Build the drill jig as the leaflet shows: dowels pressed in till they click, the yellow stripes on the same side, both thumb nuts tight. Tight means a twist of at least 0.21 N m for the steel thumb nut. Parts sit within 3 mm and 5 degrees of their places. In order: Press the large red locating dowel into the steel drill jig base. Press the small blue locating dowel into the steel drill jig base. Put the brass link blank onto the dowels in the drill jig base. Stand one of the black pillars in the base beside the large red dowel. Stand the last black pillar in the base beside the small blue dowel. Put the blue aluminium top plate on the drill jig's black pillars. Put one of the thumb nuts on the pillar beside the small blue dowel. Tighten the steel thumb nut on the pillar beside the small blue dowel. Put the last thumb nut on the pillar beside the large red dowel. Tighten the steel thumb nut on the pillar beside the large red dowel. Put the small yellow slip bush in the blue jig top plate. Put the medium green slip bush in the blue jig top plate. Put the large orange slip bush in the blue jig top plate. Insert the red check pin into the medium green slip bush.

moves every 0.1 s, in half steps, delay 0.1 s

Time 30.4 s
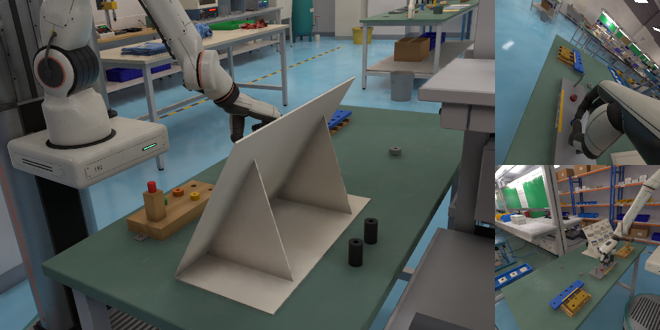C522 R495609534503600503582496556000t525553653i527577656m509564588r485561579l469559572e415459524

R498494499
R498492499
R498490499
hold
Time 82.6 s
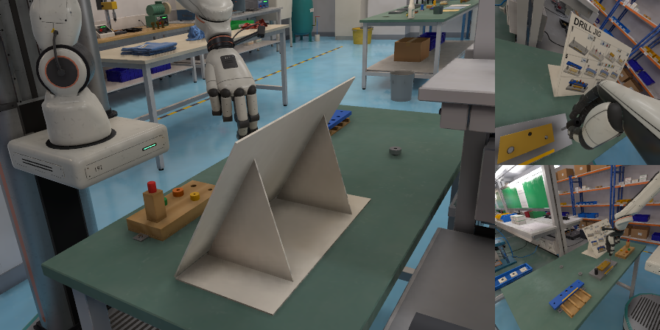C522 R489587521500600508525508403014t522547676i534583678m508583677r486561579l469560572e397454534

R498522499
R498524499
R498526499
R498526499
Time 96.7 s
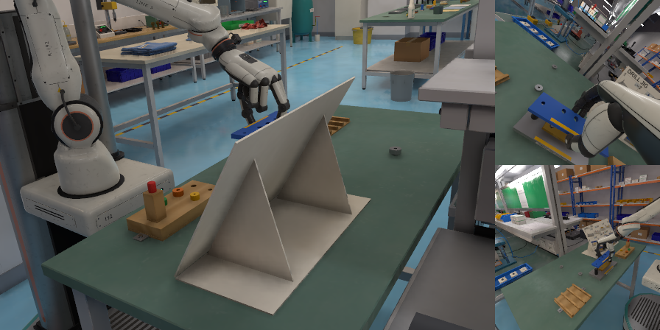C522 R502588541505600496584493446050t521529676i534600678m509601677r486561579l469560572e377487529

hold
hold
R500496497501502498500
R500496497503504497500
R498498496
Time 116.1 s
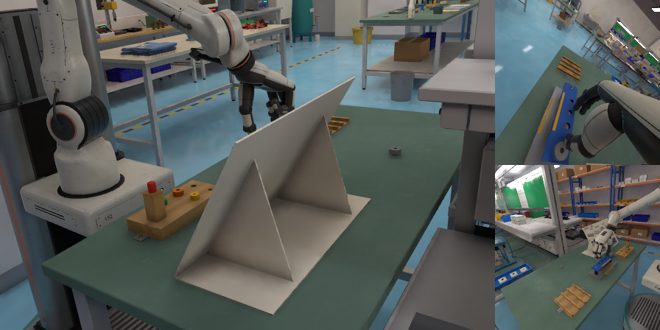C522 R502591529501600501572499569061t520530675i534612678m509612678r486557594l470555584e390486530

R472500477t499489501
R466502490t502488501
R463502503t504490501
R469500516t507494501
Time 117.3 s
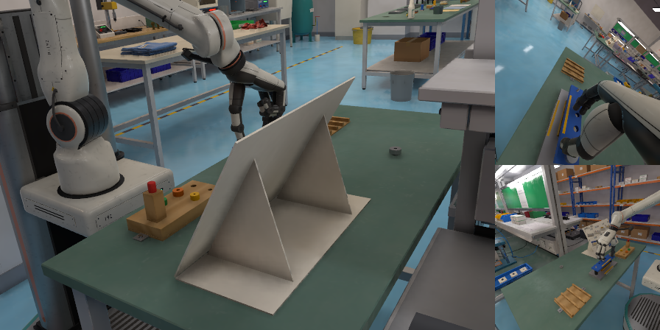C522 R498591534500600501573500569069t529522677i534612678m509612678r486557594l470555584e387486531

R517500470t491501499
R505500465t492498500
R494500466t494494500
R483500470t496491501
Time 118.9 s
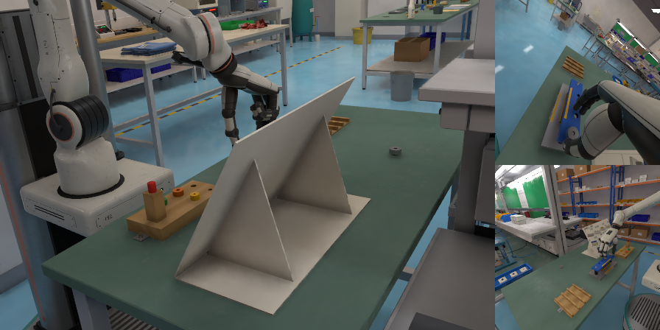C522 R492591528500600500572499569075t521517677i534612678m509612678r486557594l470555584e382486533

R517498527t500508500
R526498519t499511499
R530498507501500498500t496512499
R532498493t494509499
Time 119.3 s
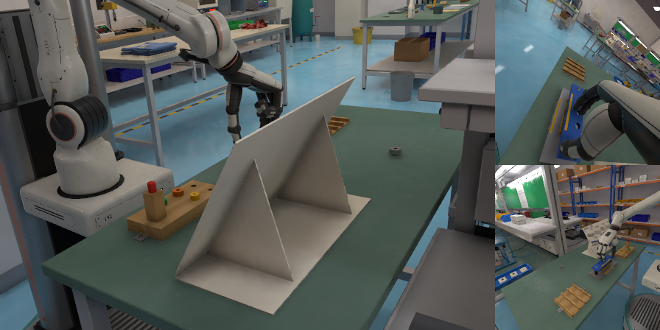C522 R496591534499600501573500569072t527519677i534612678m509612678r486557594l470555584e385486532

R528496479t491507499
R520498470t488502499
R507500467t493497500
R494500466t495494501
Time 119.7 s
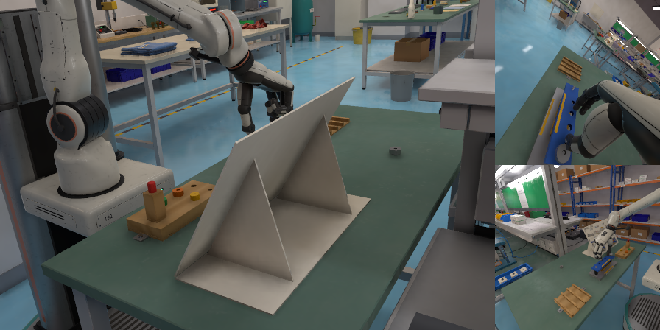C522 R502591530500600501573500569062t519530675i534612678m509612678r486557594l470555584e390486530

R483498470t499493501
R474500481t501492501
R470500493t503494500
R468500504t505495501
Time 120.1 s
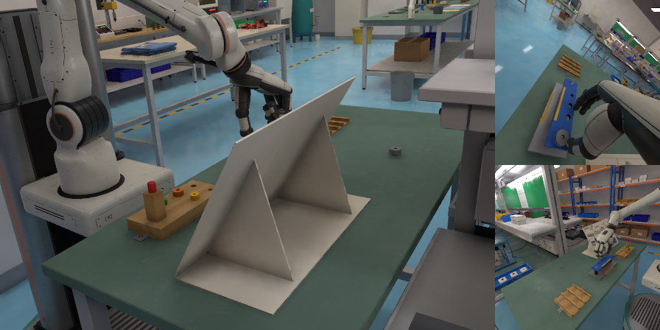C522 R498591525501600501572499569068t514523676i534612678m509612678r486557594l470555584e388486531

R470498517t507496501
R478498526t508500501
R490498531t508504500
R504500532t506507500
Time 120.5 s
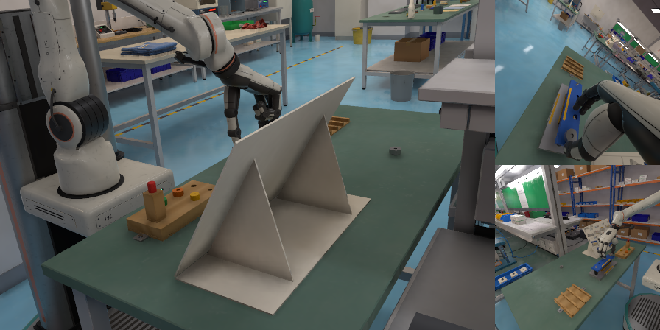C522 R493591528501600501572499569078t519513677i534612678m509612678r486557594l470555584e382486533

R517498527t503509500
R525498520t500510500
R530498507t496510499
R531500494t495505499
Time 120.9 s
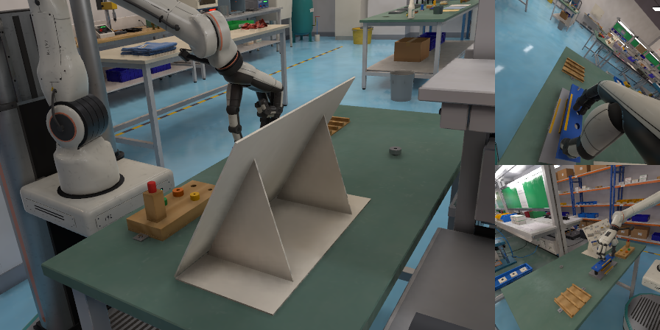C522 R496591534500600501573500569071t528520677i534612678m509612678r486557594l470555584e385486532

R527498480t492505499
R521496471
R515496463t487504500
R505498460t477502500
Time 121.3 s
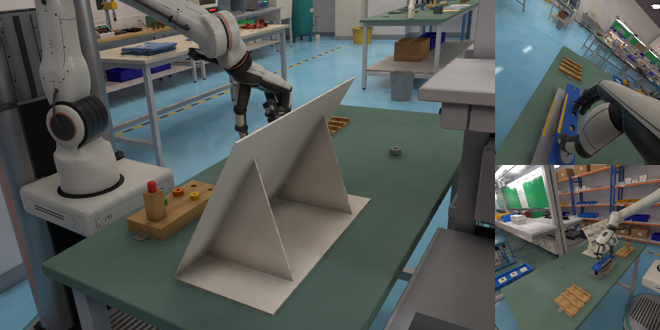C522 R500591531499600502574499567065t539526676i534612678m509612678r486557594l470555584e389486531

R493498461t475495500
R484498463t470489501
R473498467t468482501
R462498471t470474502
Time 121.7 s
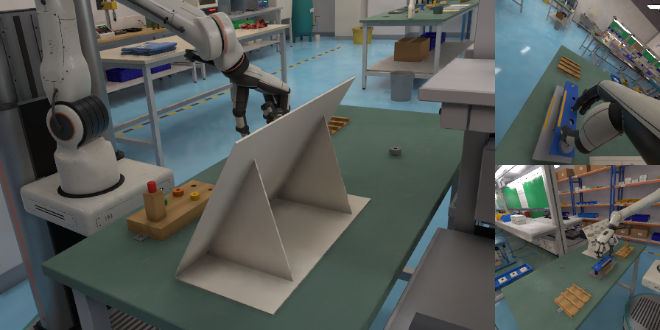C522 R497591528500600503575498567048t538543673i534612678m509612678r486557594l470555584e386486532

R464500475t466467501
Rt468462499
R498504480t468461498
Rt493489498
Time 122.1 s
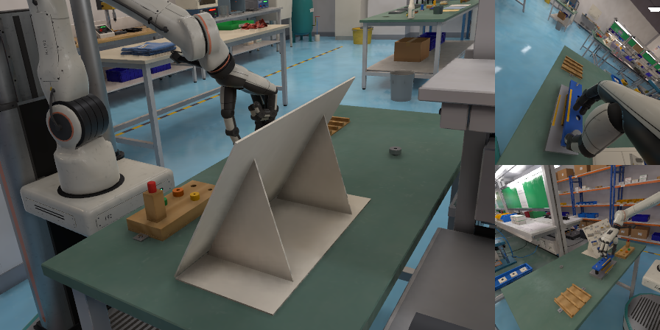C522 R491591524501600501573499568079t503512674i534612678m509612678r486557594l470555584e383486533

Rt517508503
Rt522515504
Rt516512502
R496498502
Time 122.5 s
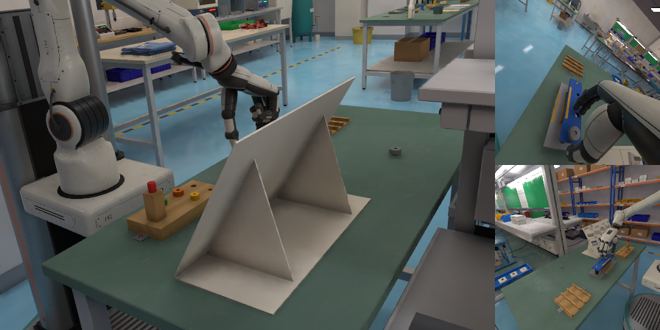C522 R492591524500600501572499569074t517517677i534612678m509612678r486557594l470555584e383486533

hold
Rt501501500
hold
hold
R496500486499500502500
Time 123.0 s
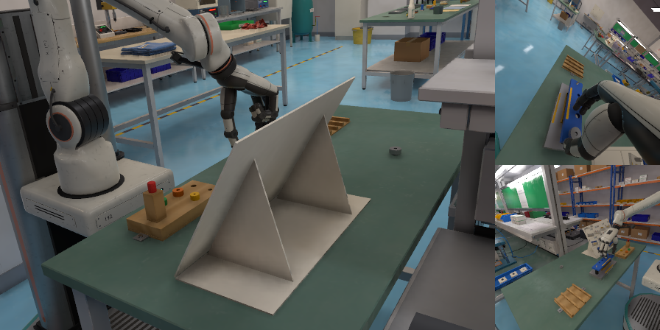C522 R492591524500600501572499569071t521521676i534612678m509612678r486557594l470555584e383486533

R492500472496500502500t500502500i500497500m500498500
R493500474t500505500i500495500m500495500
R494498485i500495500
Rt500504500i500495500m500495500
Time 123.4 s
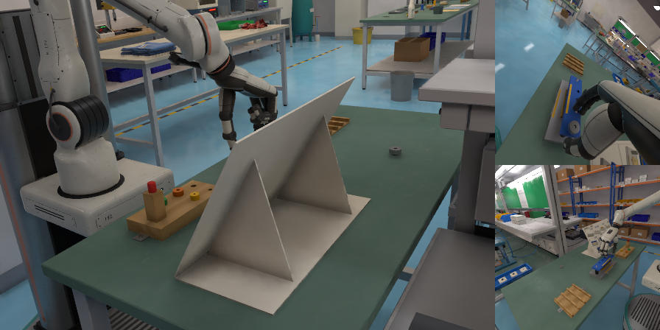C522 R490591520500600499572501569064t521524677i534609678m509609678r486557594l470555584e384486533

Rt500504500i500495500m500495500
R498500499i500495500m500495500
Rt500504500i500495500m500495500
Rt500504500i500495500m500496500
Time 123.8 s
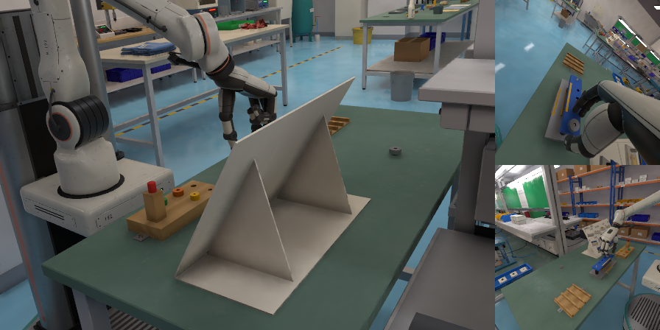C522 R490591519499600499572501569053t522528677i534602678m509603678r486557594l470555584e384486533

Rt500504500i500495500m500496500
Rt500504500i500495500m500496500
Rt500504500i500495500m500496500
Rt500504500i500495500m500496500
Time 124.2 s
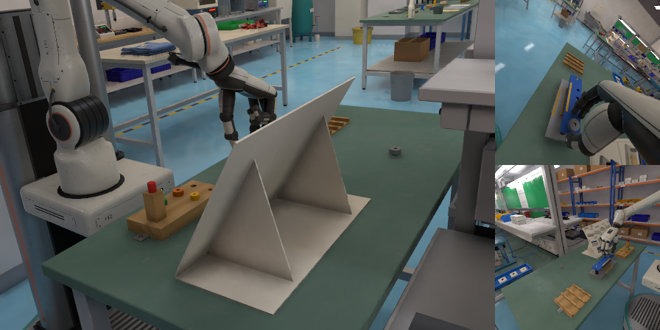C522 R490591519499600499572501569043t522533677i534596678m509597678r486557594l470555584e384486533

Rt500504500i500495500m500496500
Rt500504500i500495500m500496500
Rt499505500i500495500m500496500
Rt499505500i500495500m500496500
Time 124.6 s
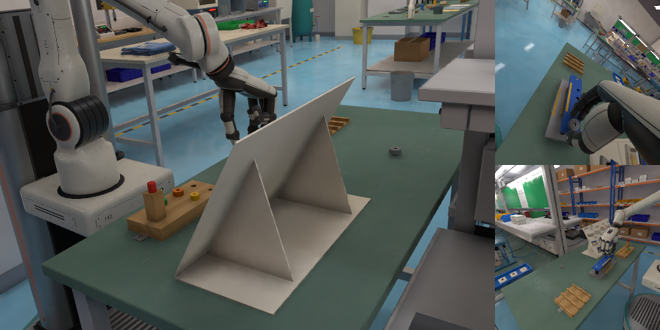C522 R490591519499600499572501569032t522538677i534589678m509592678r486557594l470555584e384486533

Rt500505500i500495500m500496500
Rt500501500i500495500m500496500
Rt500499500i500498500m500496500
Ri500500499m500496500
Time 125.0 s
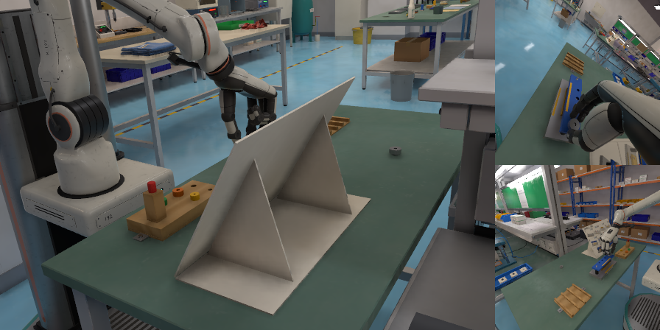C522 R490591519499600499572501569024t521540677i534585679m509587678r486557594l470555584e384486533

R498500499500502500500m500495500
R498498499500512500500m500495500
R498498499500526500500t500503500m500500499
R498498499500540500500t501512497i499496499m500497498r500500498l500501498
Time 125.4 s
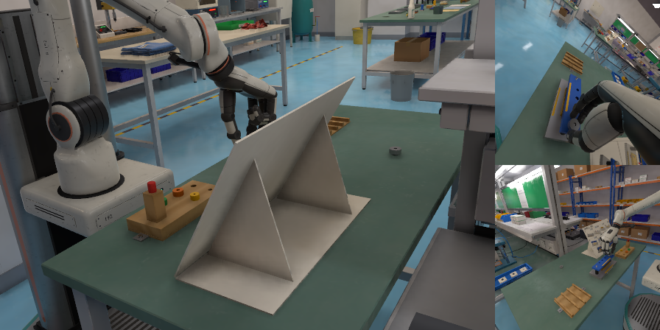C522 R490591519499600499577501564024t521539677i534585678m509583678r486557594l470555584e381486534

R498498499500546500500t502521495i498491498m500492496r500500496l501500496
R500498500500548497500t503526492i498488496m499489495r500500496l501501496
R500498500498546499500m499489495r500500496l501501496
R497498500498540499500t504526492i498488496m499489495r500500496l501501496
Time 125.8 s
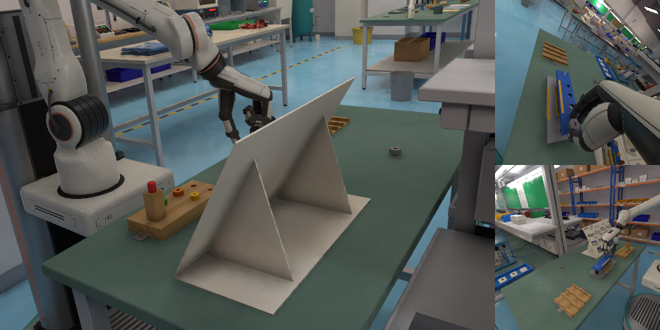C522 R490591519499600500594501534019t520543676i534584677m509583677r486557590l470556580e371487537

R498498499498538499500r500500496
R500498500498534499500r500501496l500501497
R500498500498530499500r499501496l500501497
R500498500498528499500
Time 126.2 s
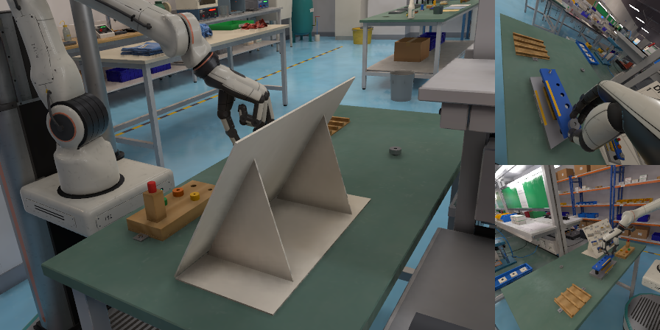C522 R490591519499600500600501507019t520543676i534584678m509583677r486558585l470557576e365489537

R500498500497528500500r499501496l500501497
R500498500497526500500
R500498500498524499500
R498498499498526499500t505525493m500489496r500502498l500501499
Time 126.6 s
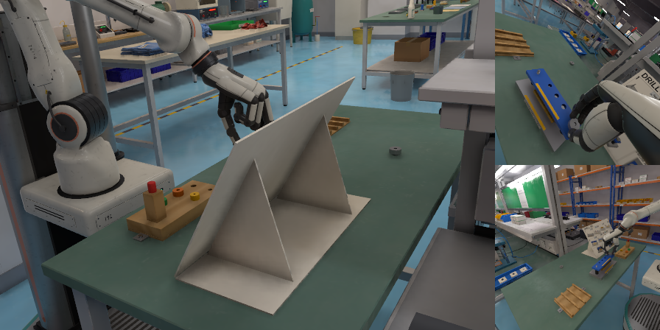C522 R491591519499600499599501487019t520543676i534584678m509583677r486558581l469559573e362489536

R498498499499526502500
R500498500499526502500
R500500500500528500500
R499500502498532499500
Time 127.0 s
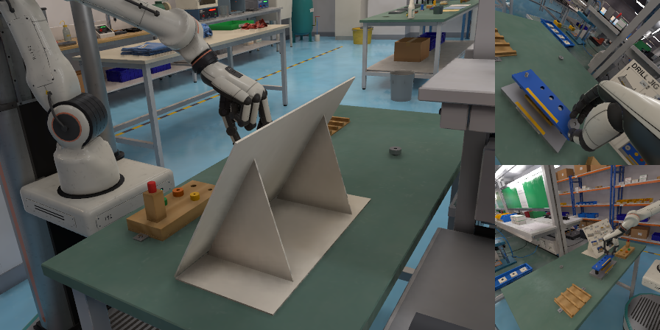C522 R491591519499600500594500467019t520543677i534584678m509583678r486560579l469560572e362490534

R499500502497536500500
R500500500499542502500
R500500500499546502500t507525493i497487496r500501500
R498498499499548502500
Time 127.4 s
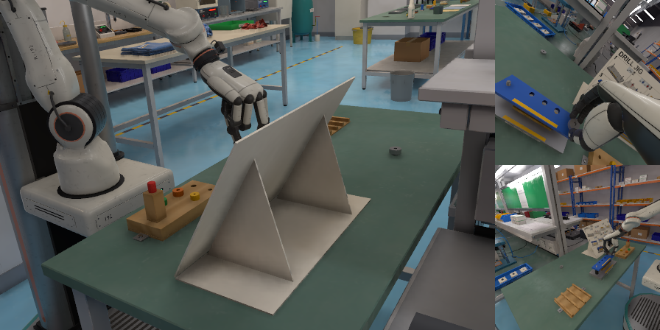C522 R491591519500600499581500441019t519543676i534584678m509583678r486560579l469560572e365489530

R498498499499550502500
R500500500499552502500
R500500500499552502500t508522493i498488496
R498500499499552502500t509525492i498488495m498487494
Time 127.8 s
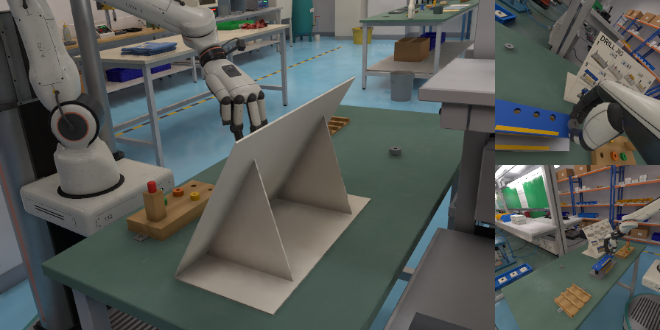C522 R491591519500600499553499415019t518543677i534583678m510584678r486561580l469560572e375487530

R498500499500552503500t510525492
R498498499500550503500
R498498499499546502500t512525492m500487494
R500498500500540500500
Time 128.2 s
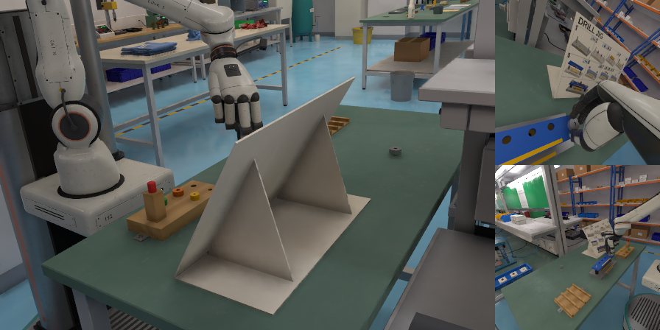C522 R490591519500600499518499402018t516544676i535583677m508582678r486561580l469560572e387486532

R500498500502534501500
R498498499500520503500
hold
R497498497500502500500
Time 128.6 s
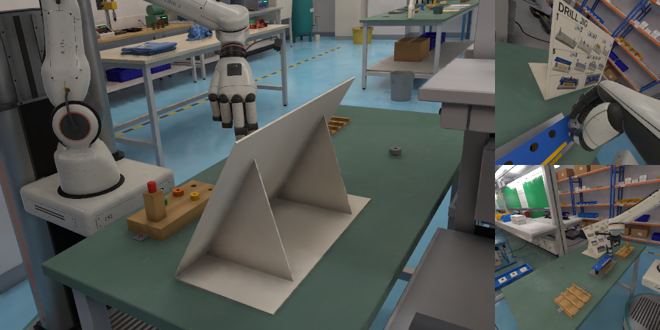C522 R491591519499600498499498400017t519545676i535582677m509584678r486561580l469560572e393486533

hold
R497498497500504500500
R497498497500514500500
R497498497500526500500
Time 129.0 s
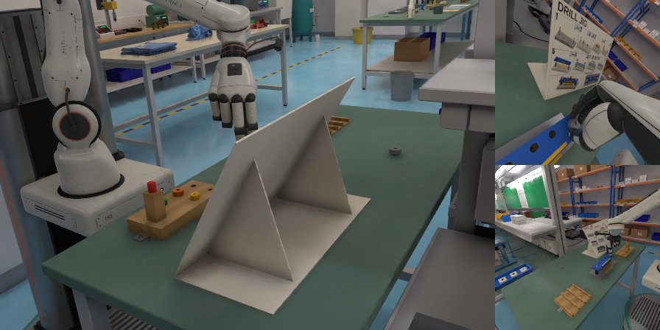C522 R491591519499600498495498400017t519545676i535582677m509584678r486561580l469560572e394486533

R497498497500538500500t511524493i496488496
R497498497500546500500
R496498499500546500500
R496498499502542501500
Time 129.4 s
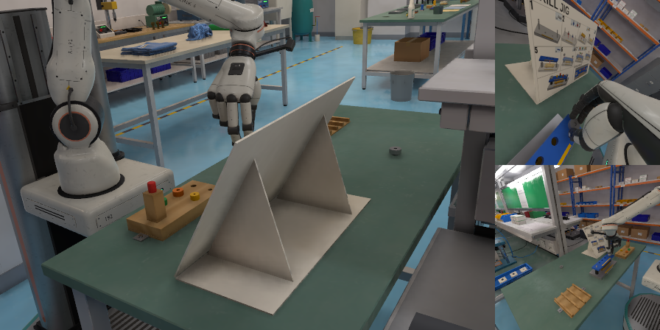C522 R491591518499600498466498406018t519544676i534582677m509584678r486561580l469560572e403488535

R494498501502538501500
R494498501500534500500
R494498501500520500500t513525493
R494500501502508501500
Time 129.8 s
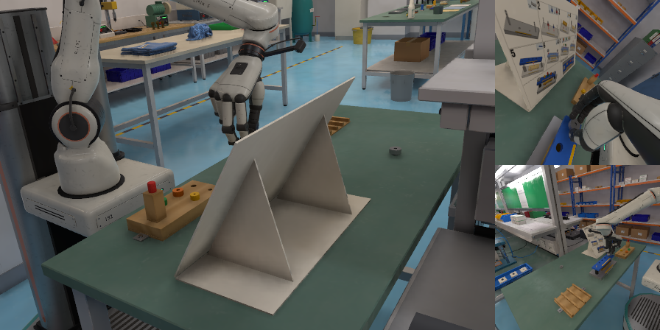C522 R491591518499600498447498415019t517543676i534582677m509585678r486561580l469560572e409489535

R494500501502504501500t515525492
hold
Rt512519495i498491497m499489496
R496498502t504507499i499497499m500496499
Rt499500500i500500499m500501500
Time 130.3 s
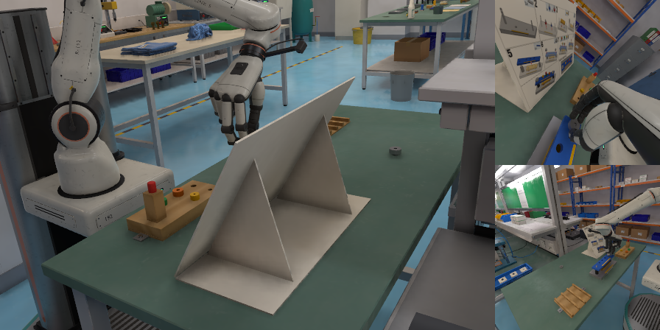C522 R490590518499600499446498416019t518543677i534583678m509584678r486561580l469560572e409489535

Rt499499500i500500499m500502500
Rt499498500i500501500m500503500
Rt500498500i500501500m500503500
Rt501495500i499506500m500507500r500499502l500499502
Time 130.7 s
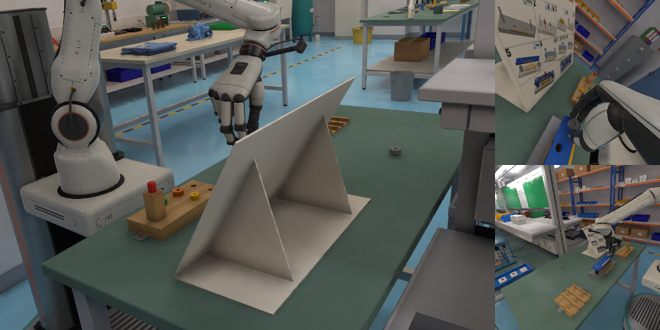C522 R490590518499600499446498416025t517541677i534586678m509587679r486561580l469560572e409489535

Rt502491500i500513500m500511500r500496505
Rt503493500i500513500m500510499r500497509l501497507
Rt503497499i500507500r500499506l501498504
Rt502500500r500500504l501498507
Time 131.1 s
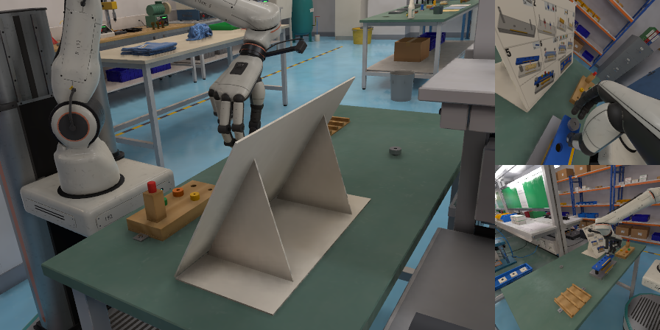C522 R490590518499600499446498416045t521533676i534599678m509599678r486558588l469557578e409489535

Rr500500503l501499506
Rr500499504
R498488499r500500503
R500474500t500504500i500498500m500498500r500500503l500500501
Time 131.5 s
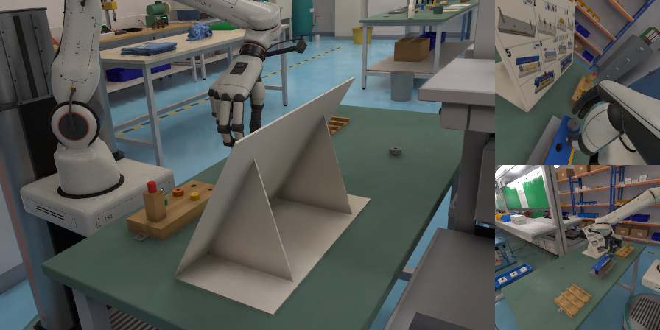C522 R490590518499600499446498416045t521533677i534599678m509599678r486557592l470556584e409489535

R509456502500498500500i499500500m500499500
R523446504500494500500t501511498i499496500m500496499r500500499l500500498
R546452510500484500500t500501499i500501500m500500501r500500501l501500500
R568462515500474500500t501508498i500497499m500496499r500500499l501500499
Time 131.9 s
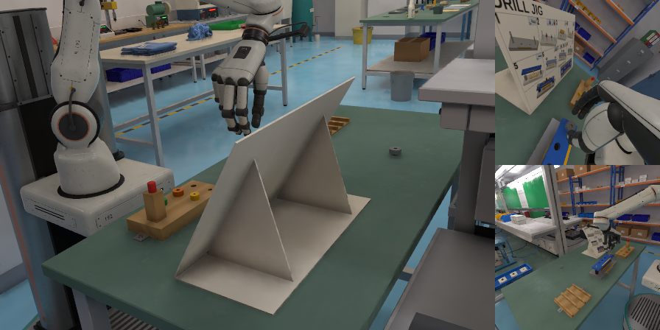C522 R496579520499600499451499413034t522541676i533597678m509596677r486557593l470556583e410489536

R573474516500468500500t500496501i501499500m500499500r500500501l500500502
R568484515500464500500t500502500i500498500m500498499r500500499l500501500
R564488514500462497500t500508499i500496500m500496499r500501496l500501497
R564490514500462497500t500497501i500500501m500501501r500500501l500500501
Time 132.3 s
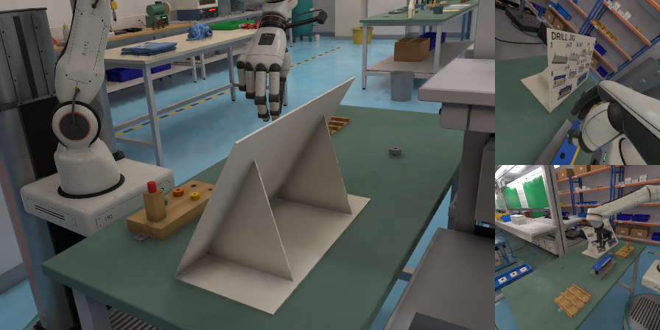C522 R512575523498600498475498403030t522543675i533594677m509594677r486557592l470556583e417492538

R564492514501464498500l500499502
R565494515503464497500l500500502
R565496515501462496500l501500500
R564498514501462496500
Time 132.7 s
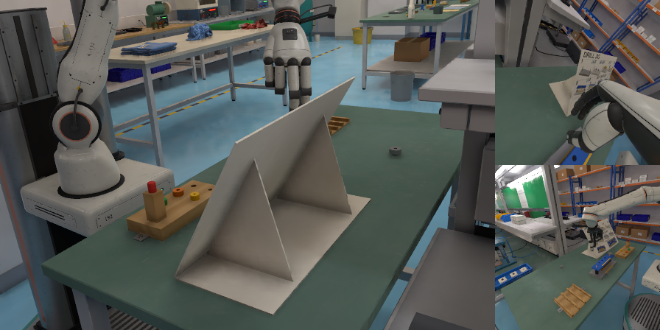C522 R527574527497600498503498400036t522538677i534595678m509596678r486557594l470556585e422494539

R567500514501464496500
R567500514501464496500
R565502515501462496500
R564504514501464496500
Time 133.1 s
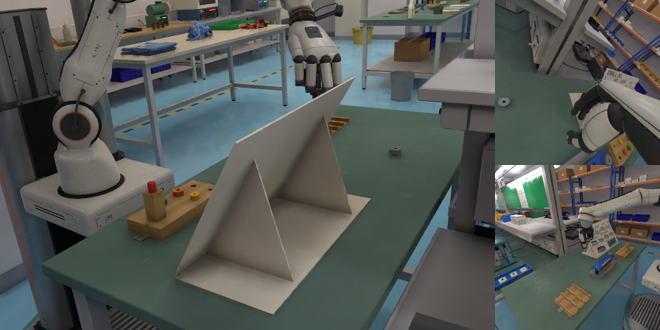C522 R541574530498600498530499405037t522538677i534595678m509596678r486557594l470556584e427497540

R564506514501464496500
R564508514503464497500
R564510514503462497500
R564514514501462496500
